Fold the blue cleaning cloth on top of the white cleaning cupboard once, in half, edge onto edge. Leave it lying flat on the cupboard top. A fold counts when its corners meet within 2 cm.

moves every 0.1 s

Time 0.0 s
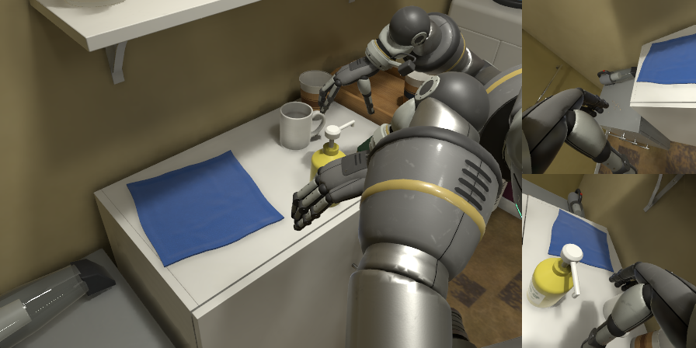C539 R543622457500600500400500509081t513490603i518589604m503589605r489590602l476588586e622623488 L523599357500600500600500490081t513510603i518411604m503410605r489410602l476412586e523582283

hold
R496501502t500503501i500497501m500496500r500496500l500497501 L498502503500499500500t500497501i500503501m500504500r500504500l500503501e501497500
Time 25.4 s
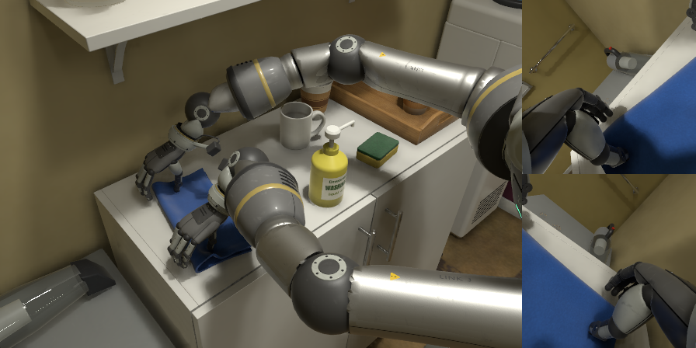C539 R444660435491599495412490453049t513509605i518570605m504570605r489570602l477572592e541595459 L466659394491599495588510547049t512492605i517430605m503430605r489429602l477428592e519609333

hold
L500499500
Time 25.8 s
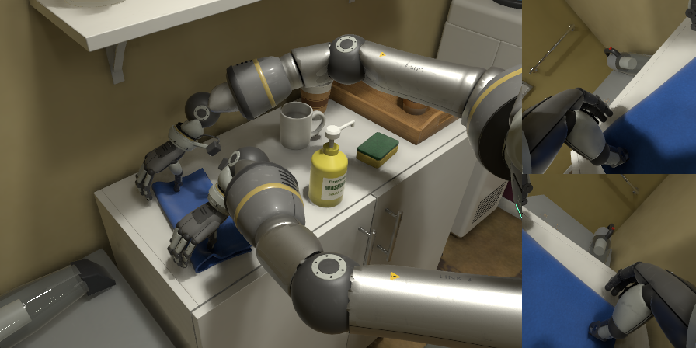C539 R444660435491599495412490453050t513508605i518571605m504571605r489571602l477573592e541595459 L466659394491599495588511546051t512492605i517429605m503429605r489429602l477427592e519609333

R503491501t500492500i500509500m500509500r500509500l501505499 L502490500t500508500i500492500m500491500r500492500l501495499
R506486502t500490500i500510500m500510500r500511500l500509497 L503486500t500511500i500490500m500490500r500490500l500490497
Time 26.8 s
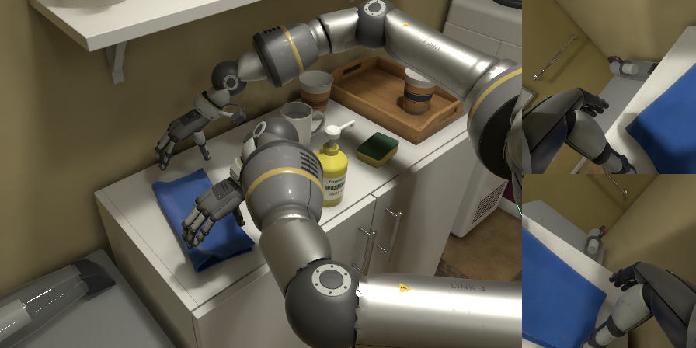C539 R458646445489599495410488458081t513490603i518589604m504589605r489590603l477585587e554582472 L478640390492600497592508538081t512510603i518412604m503411606r489410602l477415587e517599322

R524494517499503501500e524487516 L519483493500506498500
R523493517499503501500e524488515 L518482494501506498500e498484485
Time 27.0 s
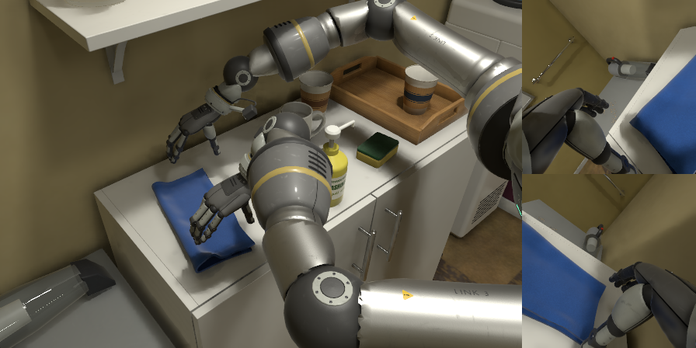C539 R463645449488599494409487460081t513490603i518589604m504589605r489590603l477585587e560580476 L482636389494600498594507534081t512510603i518411604m503411606r489410602l477415587e516598319

R522492515500502500500 L518483494501506498500e499477486
R521493512500502500500 L516484494500505499500e501475488
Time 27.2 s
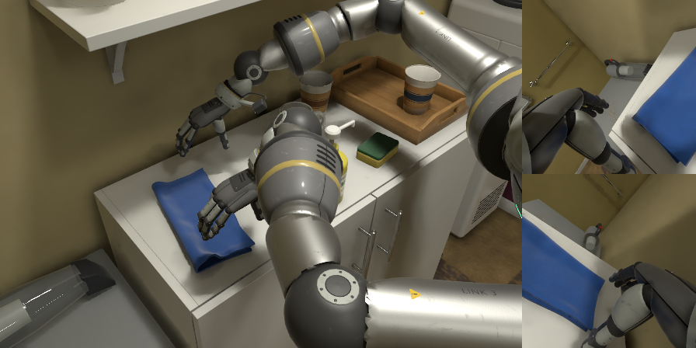C539 R468643452488599495409487461081t513490603i518589604m504589605r489590603l477585587e565578479 L486633387495600499595506529081t512510603i518411604m503411606r489410602l477415587e516593316

R520492511500502500500 L515485494500505499500e502477490
R518493510500502500500 L515486495500505499500e502483491
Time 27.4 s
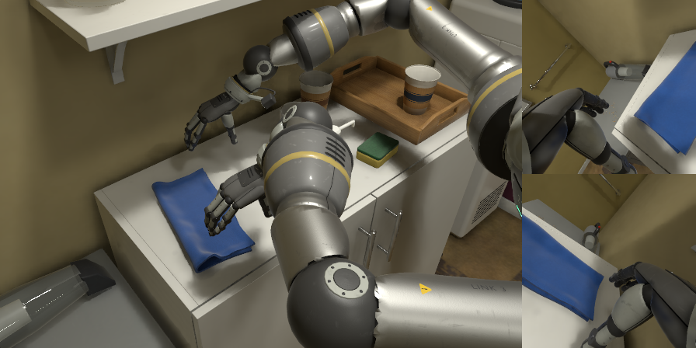C539 R472641455487599495408486463081t513490603i518589604m504589605r489590603l477585587e570576481 L490629386495600499596505526081t512510603i518411604m503411606r489410602l477415587e516588313

R515495509 L513488496500504499500e501490493
R512496507500501500500 L510490498500503499500e501490495
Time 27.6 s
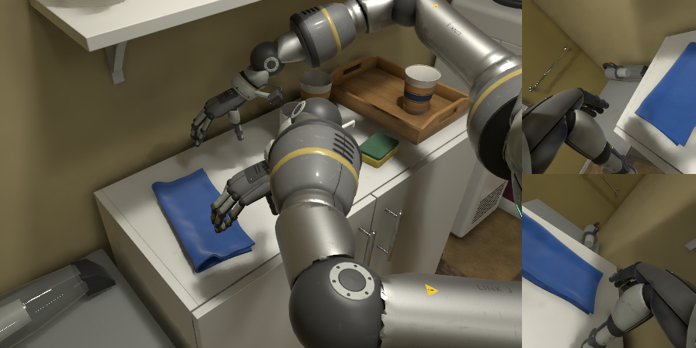C539 R475641456487599495408486464081t513490603i518589604m504589605r489590603l477585587e573576483 L492627386495600499597505523081t512510603i518411604m503411606r489410602l477415587e517585312

R511496505500501500500 L508492499500502499500e502489496
R506496502 L505494499
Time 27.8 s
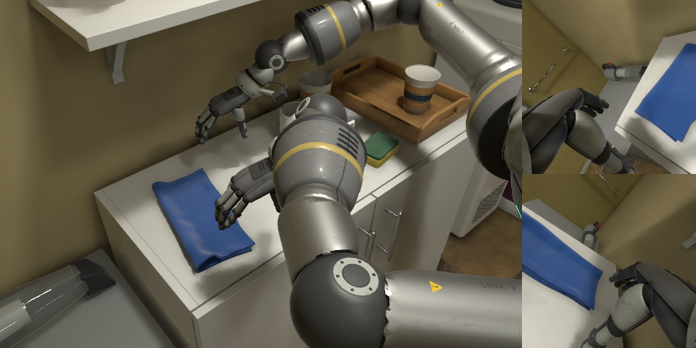C539 R477639457487599495408486464081t513490603i518589604m504589605r489590603l477585587e576575484 L494625385496600499598504522081t512510603i518411604m503411606r489410602l477415587e517583311

hold
R500501500
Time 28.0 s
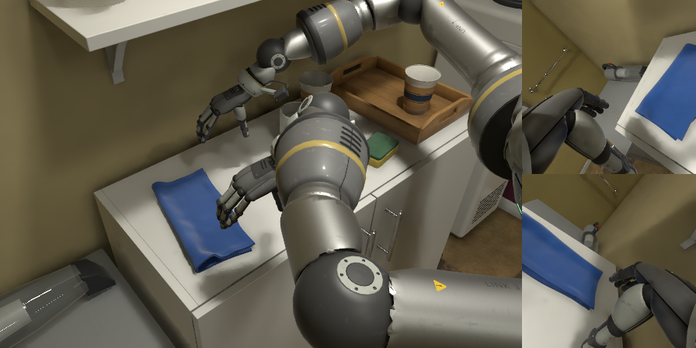C539 R478639457487599495408486464081t513490603i518589604m504589605r489590603l477585587e577575484 L494625385496600499597504522081t512510603i518411604m503411606r489410602l477415587e517582311

hold
L500500501500500499500
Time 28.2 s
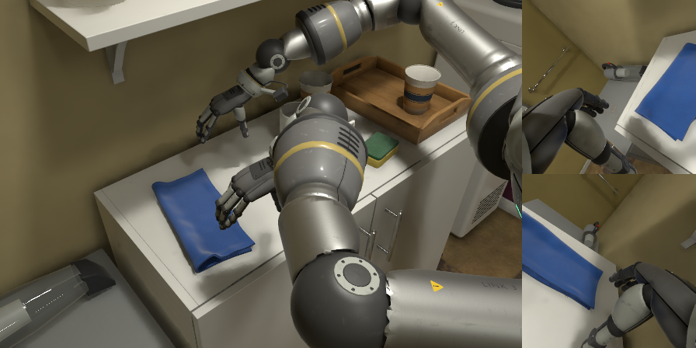C539 R478639457487599495408486464081t513490603i518589604m504589605r489590603l477585587e577575484 L494625385496600499597504522081t512510603i518411604m503411606r489410602l477415587e517583311

L498504509501498498500
L494510519501495496500
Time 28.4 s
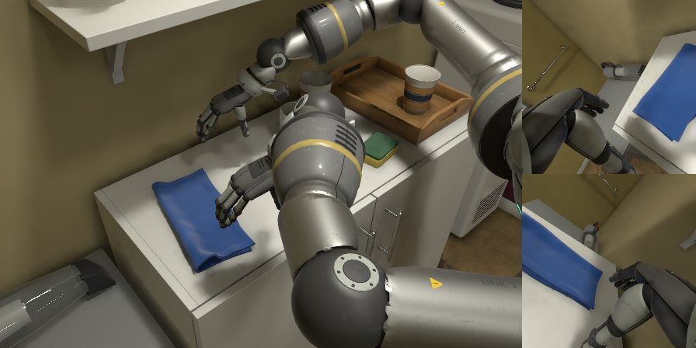C539 R478639457487599495408486464081t513490603i518589604m504589605r489590603l477585587e577575484 L493626388498600500597502524081t512510603i518411604m503411606r489410602l477415587e517583312

L493513522501494495500
L494512521501494495500
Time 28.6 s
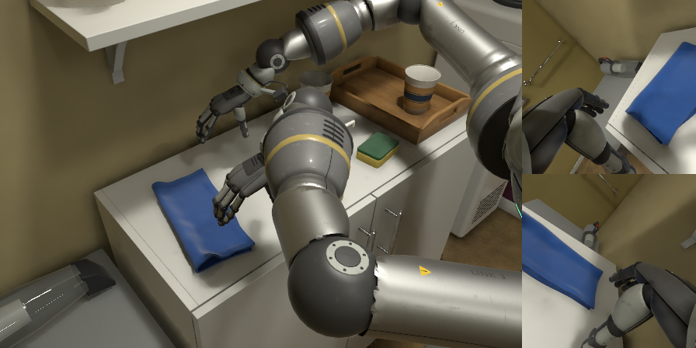C539 R478640457487599495408486464081t513490603i518589604m504589605r489590603l477585587e577575484 L492629393503600501596497529081t512510603i518411604m503411606r489410602l477415587e517585318

L494513519502494495500
L493514518502494496500
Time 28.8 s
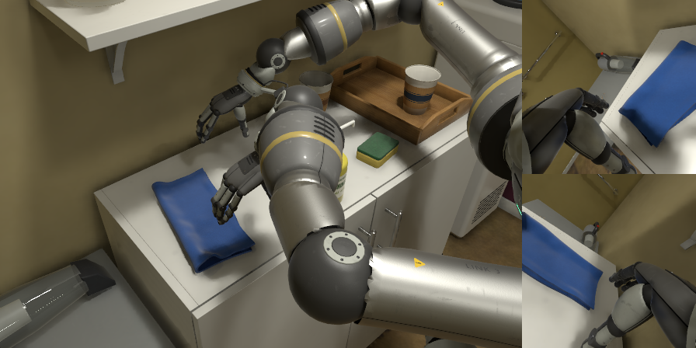C539 R478639457487599495408486464081t513490603i518589604m504589605r489590603l477585587e577575484 L491632397506600502594493533081t512510603i518411604m503411606r489410602l477415587e517588323

L492516515502494496500
L492517511502495496500e501508514
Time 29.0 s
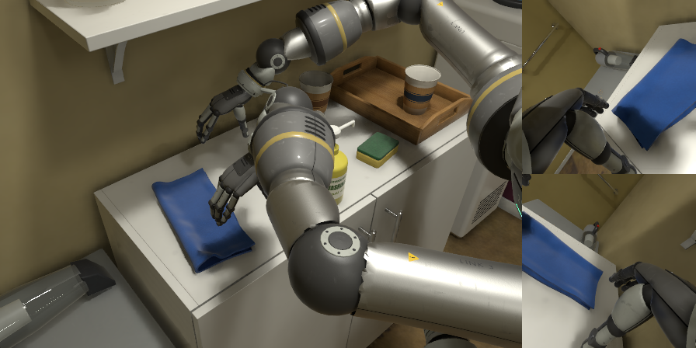C539 R478639457487599495408486464081t513490603i518589604m504589605r489590603l477585587e577575484 L489636400509599504592490537081t512510603i518411604m503411606r489410602l477415587e517590327

R500500500 L492517507501495497500
L492518503501495497500
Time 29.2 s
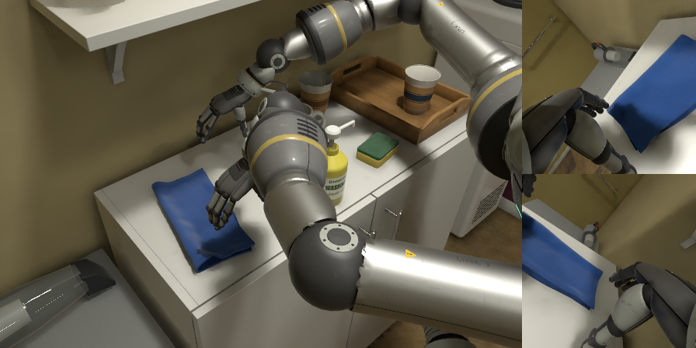C539 R478639457487599495408486464081t513490603i518589604m504589605r489590603l477585587e577575484 L488638401511599504591488540081t512510603i518411604m503411606r489410602l477415587e518592330

L491520500502496498500
L490522498502497498500
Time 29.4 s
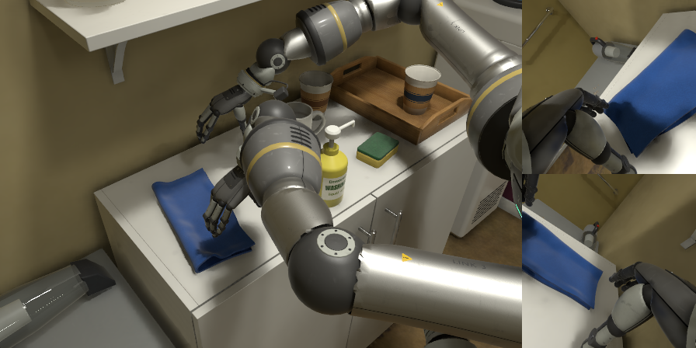C539 R478639457487599495408486464081t513490603i518589604m504589605r489590603l477585587e577575484 L485644401513599507589485543081t512510603i518411604m503411606r489410602l477415587e518595330

L489523497501497498500
L488523497501497498500
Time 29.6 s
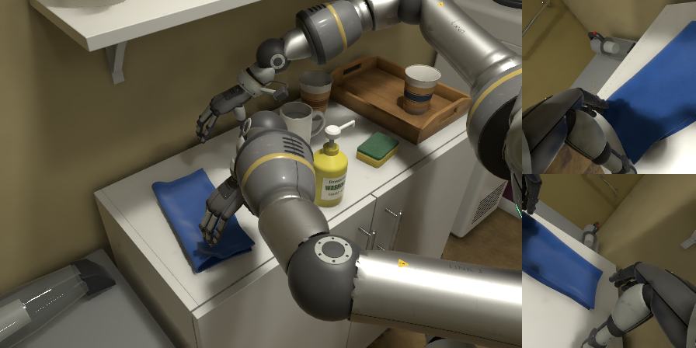C539 R478639457487599495408486464081t513490603i518589604m504589605r489590603l477585587e577575484 L483649401515599508588483545081t512510603i518411604m503411606r489410602l477415587e518598330

L491518496
L494513496500499500500
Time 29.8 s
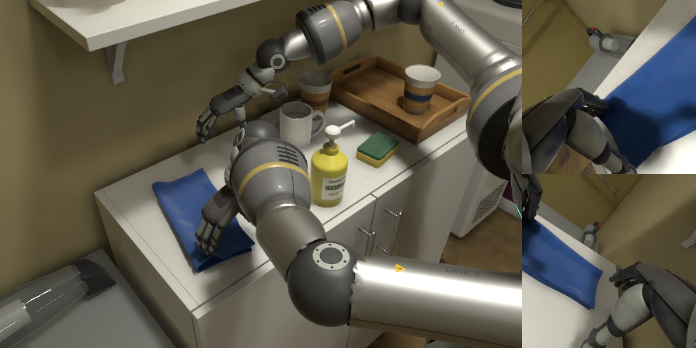C539 R478639457487599495408486464081t513490603i518589604m504589605r489590603l477585587e577575484 L481653400515598508587483545081t512510603i518411604m503411606r489410602l477415587e518601330

L496510496
L497509497
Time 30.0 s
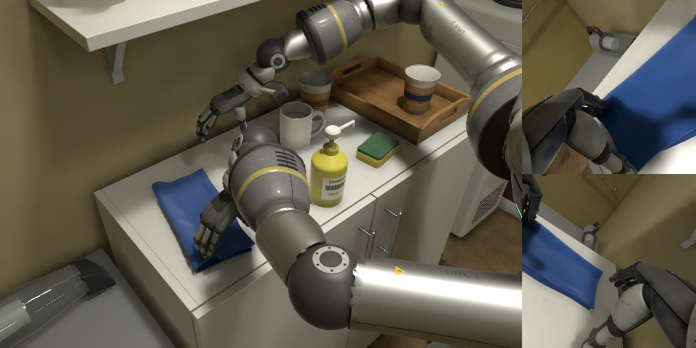C539 R478639457487599495408486464081t513490603i518589604m504589605r489590603l477585587e577575484 L480655399515599508587483546081t512510603i518411604m503411606r489410602l477415587e518602330

L497508497
L498506498e500500499
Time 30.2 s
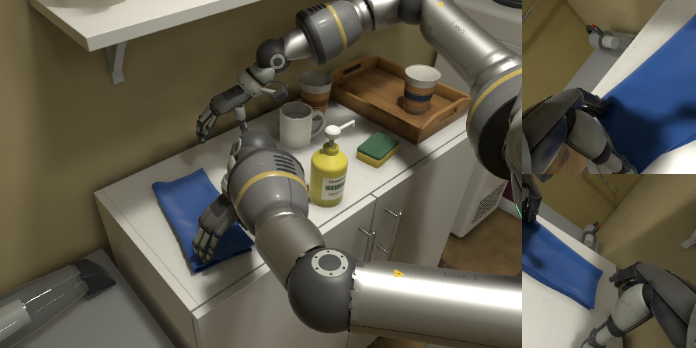C539 R478639457487599495408486464081t513490603i518589604m504589605r489590603l477585587e577575484 L480656398515599508587483546081t512510603i518411604m503411606r489410602l477415587e518603330

L499504498e500498499
L499502498
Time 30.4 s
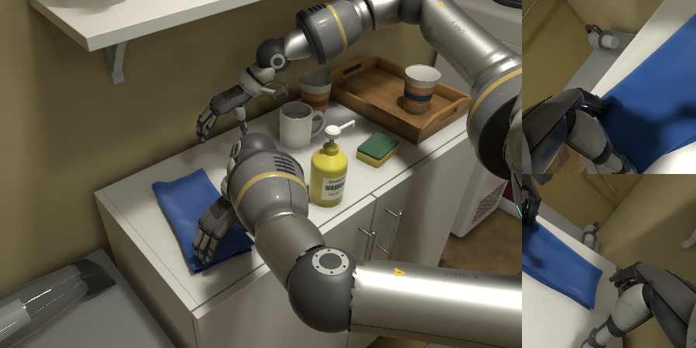C539 R478639457487599495408486464081t513490603i518589604m504589605r489590603l477585587e577575484 L479657398515599508587483546081t512510603i518411604m503411606r489410602l477415587e518602329

L499502499
hold
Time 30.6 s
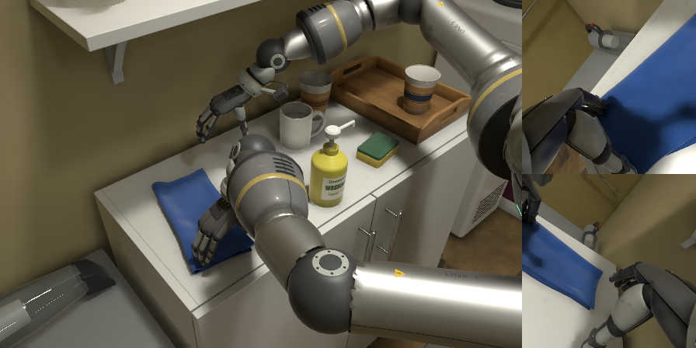C539 R478639457487599495408486464081t513490603i518589604m504589605r489590603l477585587e577575484 L479658398515599508587483546081t512510603i518411604m503411606r489410602l477415587e518602329

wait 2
L499499499
L498499498
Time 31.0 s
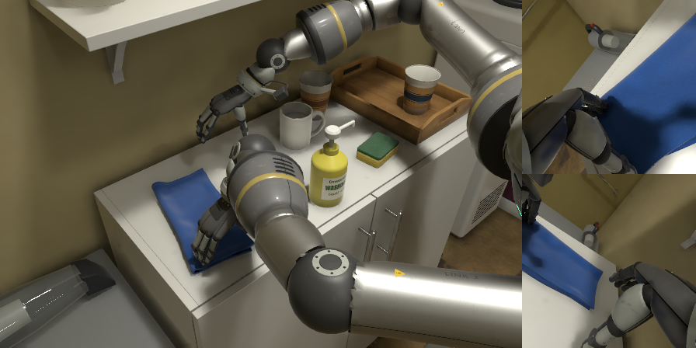C539 R478639457487599495408486464081t513490603i518589604m504589605r489590603l477585587e577575484 L479658398515599508587483546081t512510603i518411604m503411606r489410602l477415587e518602329

L497499497
L498498498
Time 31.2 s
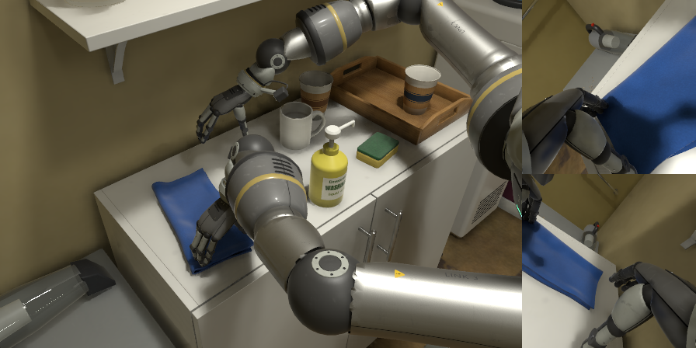C539 R478639457487599495408486464081t513490603i518589604m504589605r489590603l477585587e577575484 L478657397515599508587483546081t512510603i518411604m503411606r489410602l477415587e518602329

L499496498
L499493499
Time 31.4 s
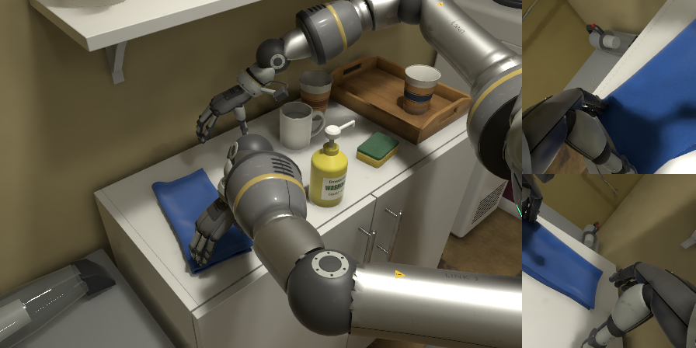C539 R478639457487599495408486464081t513490603i518589604m504589605r489590603l477585587e577575484 L478656397515599508587483546081t512510603i518411604m503411606r489410602l477415587e518602328

L501489500
L503484500
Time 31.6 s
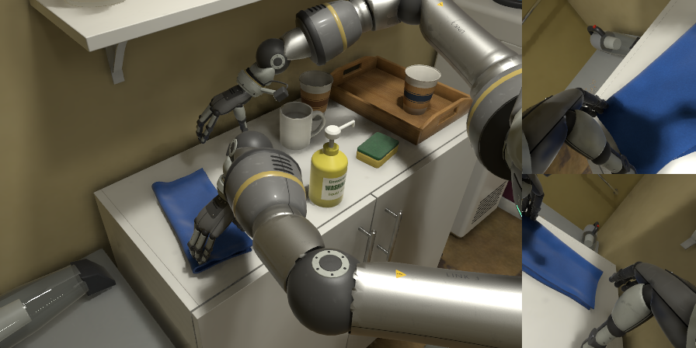C539 R478639457487599495408486464081t513490603i518589604m504589605r489590603l477585587e577575484 L478654397515599508587483546081t512510603i518411604m503411606r489410602l477415587e517601328

L506481498499502501500
L508478496499504503500
